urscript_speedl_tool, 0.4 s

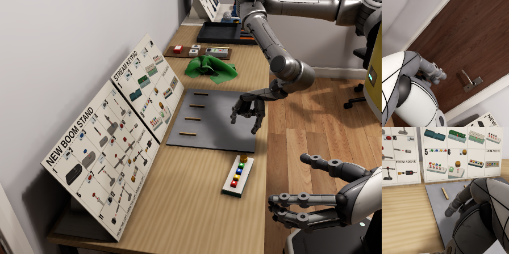R 148 656 930, -31 90 -29, -69 0 73, 42, tips 12 10 134, 16 91 135, 7 47 80, -11 43 71. L 155 406 420, -79 20 58, 57 -10 82, 104, tips 9 10 133, 25 -112 135, 6 -113 135, -11 -113 131. Base. Camera 794, -2 58 82, 100 3 0

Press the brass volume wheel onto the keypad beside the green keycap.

speedl(in_tool([-0.091, 0.168, -0.090, -0.04, -0.01, 0.08]), a=5) # right
rq_move(151) # right
set_thumb([0.000, 0.000, 0.000]) # right
set_index([0.000, 0.000, 0.000]) # right
set_middle([0.000, 0.000, 0.000]) # right
set_ring([0.000, 0.000, 0.000]) # right
speedl(in_tool([0.000, 0.001, 0.001, 0.00, 0.00, 0.00]), a=5) # left
rq_move(0) # left
set_thumb([0.000, 0.000, 0.000]) # left
set_index([0.000, 0.000, 0.000]) # left
set_middle([0.000, 0.000, 0.000]) # left
set_ring([0.000, 0.000, 0.000]) # left
set_base([0.000, 0.000, 0.000])
